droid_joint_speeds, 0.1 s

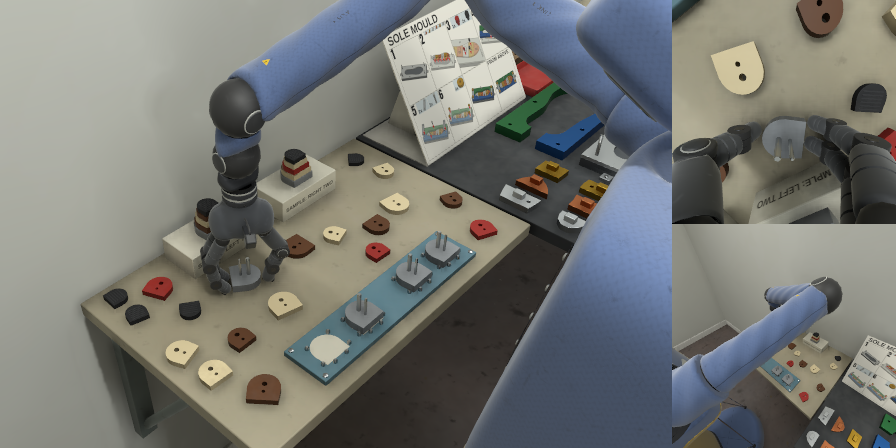R joints 104 12 -114 102 -67 9 119, 712 67 22, 0 1 -100, 52 86 1, 59, tips 0 -41 177, 15 40 178, -15 39 178. Torso joints 630. Base. Camera -119 675 967, 55 -55 -63, -71 -71 1

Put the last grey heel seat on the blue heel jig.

[0.01, 0.00, 0.01, 0.01, -0.01, 0.01, 0.01, 0.68, 0.000, 0.020, 0.000, 0.000, -0.017, 0.000, 0.000, -0.018, 0.000, 0.000, 0.000, 0.000, 0.00]
